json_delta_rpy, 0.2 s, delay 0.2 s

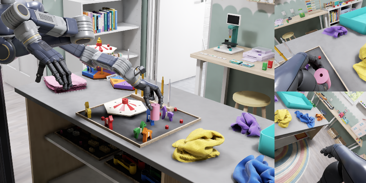R 296 -475 384, 1 0 -100, 94 -34 1, 96, tips 15 -12 123, 21 106 124, 4 106 125, -13 107 122, -28 104 102. L 640 -29 123, 28 -32 -91, -75 -66 0, 34, tips 15 -22 124, 23 -70 125, 7 -72 125, -9 -40 62, -21 -39 56. Base. Camera 599 -1691 816, -2 94 -35, 100 3 2

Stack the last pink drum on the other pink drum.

{"right": {"position": {"x": 0.0, "y": 0.7, "z": 0.3}}, "left": {"position": {"x": -10.3, "y": 43.4, "z": 15.1}, "grip": 0.20, "ring": {"ring_x": 0.1, "ring_y": 0.1, "ring_z": -0.9}, "little": {"little_x": -0.6, "little_y": 0.0, "little_z": -1.4}}}
